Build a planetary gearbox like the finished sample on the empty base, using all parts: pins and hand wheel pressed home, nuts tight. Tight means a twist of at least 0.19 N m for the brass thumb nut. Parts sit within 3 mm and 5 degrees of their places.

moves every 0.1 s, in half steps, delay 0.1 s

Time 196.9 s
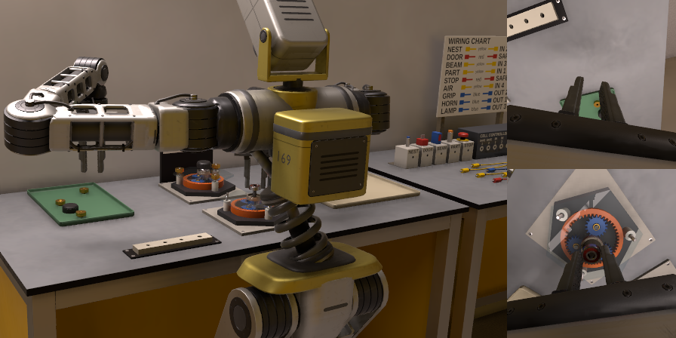C514 R504615671500600500400500498029e563566712 L413596623500600500400500495025e401558554

R498524499
R498522499
R500512500
R500508500500506500500
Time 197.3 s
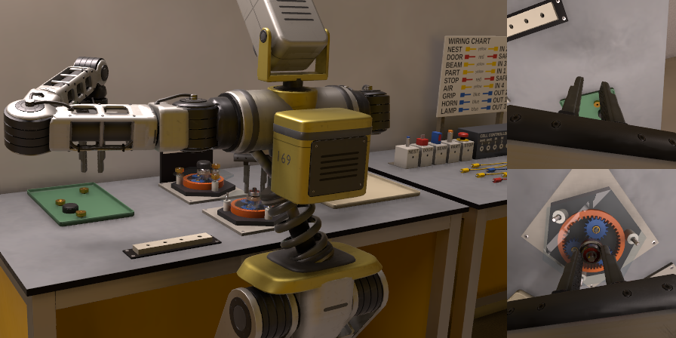C514 R503619670500600500400500498029e563568712 L413596623500600500400500495025e401558554

R500508500500512500500
R500506500500504500500
R500502500500490500500
hold
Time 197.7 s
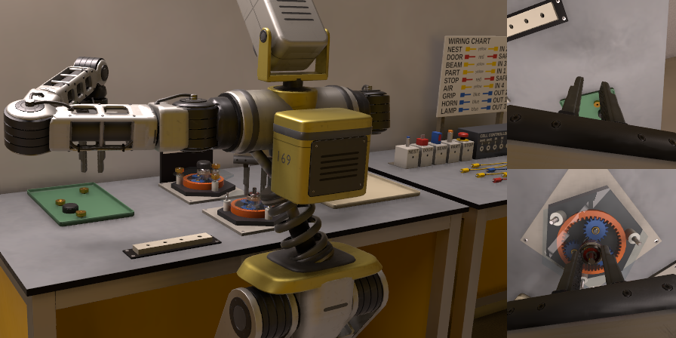C514 R503620670500600500400500501029e563569712 L413596623500600500400500495025e401558554

R500500500500496500500
hold
hold
R500500500500500500511
hold
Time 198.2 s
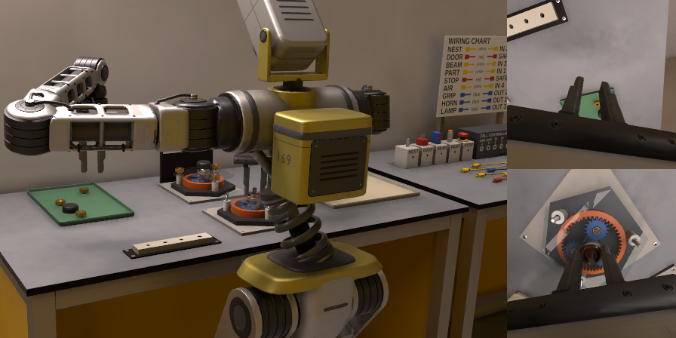C514 R503620670500600500400500497029e563568712 L413596623500600500400500495025e401558554

hold
hold
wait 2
R500480500 L489508517500496500500
R503456503 L479518539500490500510
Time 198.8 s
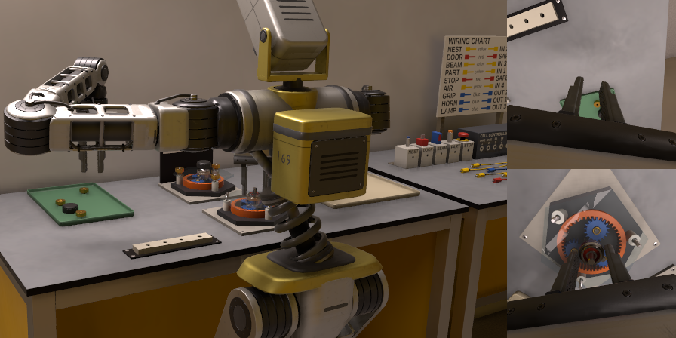C514 R504620670500600500400500497040e563568712 L412596624500600500400500495025e400558555

R520438516500506500500 L466528562500486500500
R541434528500512500500 L455536577500482500500
R564444546500514500500 L453540585500480500500e484506575
R578460558501514498500 L449540588500478500500
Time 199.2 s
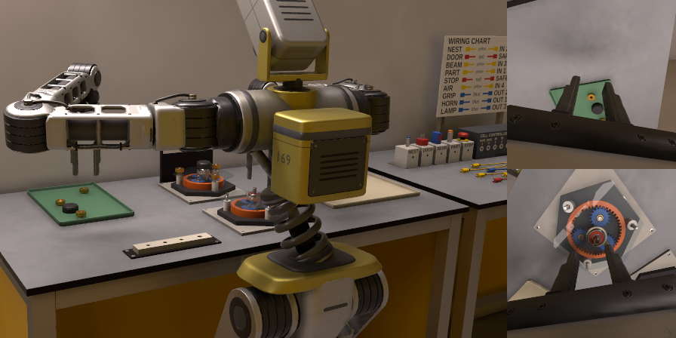C514 R509606675499600500400499503040e574561712 L404603638501600500401501484035e397560569

R587474563501514498500 L449538589501478503500
R591482565500514500500 L449542588501480503500
R593486566498514499500 L449542588502480501500
R591488565501516498500 L451542588502478501500
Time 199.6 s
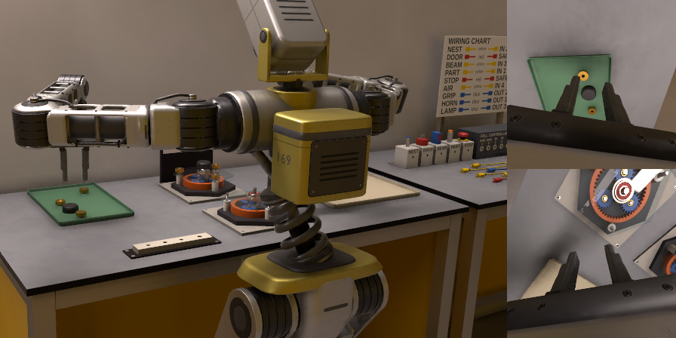C514 R528601689499600500401499514040e601559703 L393611656500600500405500469035e396563587

R590488567501516498500 L450544586501478503500
R590488567501514498500 L451548582501480503500
R591488565500514500500 L460548570502482501500
R589488564500516500500 L468544556502484501500
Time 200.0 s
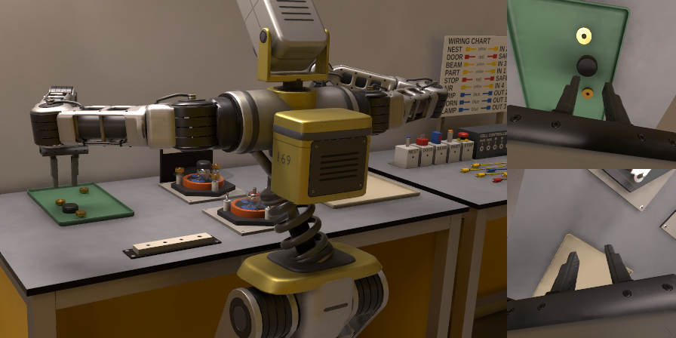C514 R545599702500600500403500523040e615559693 L384620672500600500410500456035e400566602

R580488559501514498500 L478538534501490503500
R567490549501510498500 L488530519501494503500
R548492536501508498500 L495518509502496501500
R534496524501506498500
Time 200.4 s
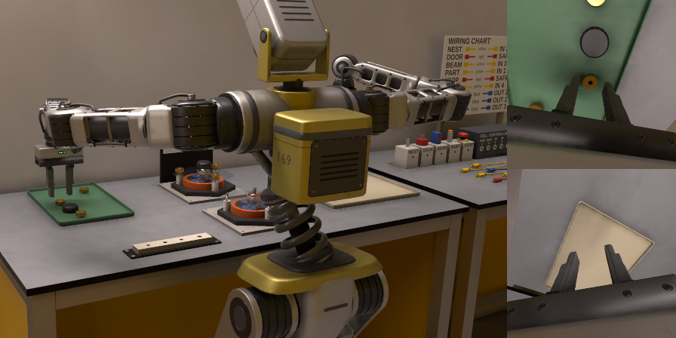C514 R564596715500600500406500534040e626558681 L379629681500600500415500448035e405570613

R517498513
R505500504
hold
hold
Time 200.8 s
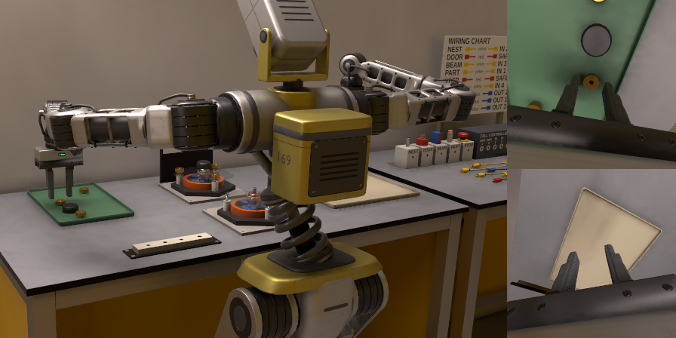C514 R567595717500600500406500535040e626558681 L379629681500600500415500448035e405570613

L500504500
L499508502498500499500
L499514502
L499516502e503496503
